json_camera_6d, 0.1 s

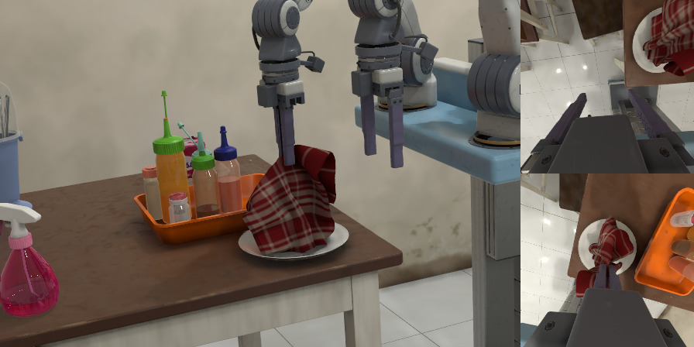R 47 -28 1522, 8 96 28, -54 -19 82, 4. L 193 -32 1362, 8 96 28, -33 -23 91, 80. Camera 1316, -8 -96 -28
{"right": {"position": [0.047, -0.028, 1.522], "rotation": [-0.835, 0.218, -0.505, -0.544, -0.189, 0.818], "gripper": 0.004}, "left": {"position": [0.193, -0.032, 1.362], "rotation": [-0.941, 0.168, -0.295, -0.329, -0.234, 0.915], "gripper": 0.080}}

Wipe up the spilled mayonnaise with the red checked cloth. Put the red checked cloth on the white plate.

{"right": {"position": [0.049, -0.003, 1.529], "rotation": [-0.834, 0.218, -0.507, -0.545, -0.188, 0.817], "gripper": 0.000}, "left": {"position": [0.195, -0.006, 1.369], "rotation": [-0.941, 0.167, -0.295, -0.328, -0.234, 0.915], "gripper": 0.080}}
